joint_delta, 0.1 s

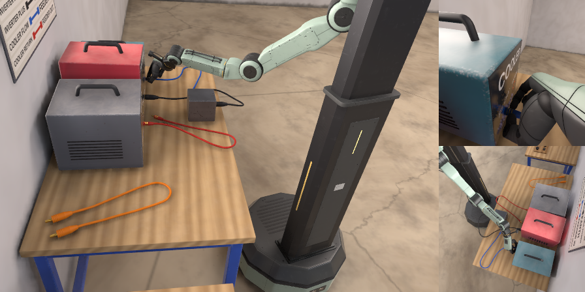R joints -51 41 52 -28 -56 84, 638 588 853, 13 48 -87, 96 -26 0, 3, tips 22 40 129, 25 71 132, 8 54 76, -14 52 67. Torso joints 626. Base. Camera -962 941 1725, 71 -34 -61, -37 -92 8

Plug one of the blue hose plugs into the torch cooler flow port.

R500499501500500500503t500497500i500503500m500500500r500500500 B500500500
